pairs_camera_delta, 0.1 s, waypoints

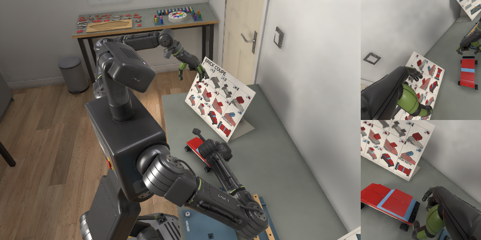R 164 171 1240, -11 57 81, 83 -40 40, 36, tips 16 11 113, 15 82 114, 6 43 71, -10 40 62, -22 40 56. L 51 -199 1299, 5 74 67, -99 -7 14, 75, tips 15 -2 124, 24 -92 125, 6 -92 125, -10 -40 66, -21 -40 59. Base. Camera 1061, -5 -74 -68

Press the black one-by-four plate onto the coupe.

R: position x=-1 y=-5 z=-5 rotation rx=+0.0 ry=-0.7 rz=-0.6 grip=+1 thumb thumb_x=+0 thumb_y=+0 thumb_z=+0 index index_x=+0 index_y=+1 index_z=+0 middle middle_x=+0 middle_y=+1 middle_z=+3 ring ring_x=+0 ring_y=+0 ring_z=+3 little little_x=+0 little_y=+0 little_z=+2 | L: position x=+0 y=+0 z=+0 grip=+1 thumb thumb_x=+0 thumb_y=+0 thumb_z=+0 middle middle_x=+0 middle_y=+0 middle_z=+0 little little_x=+0 little_y=+0 little_z=+0 | base forward=-1 left=-1 turn_left=+0.0
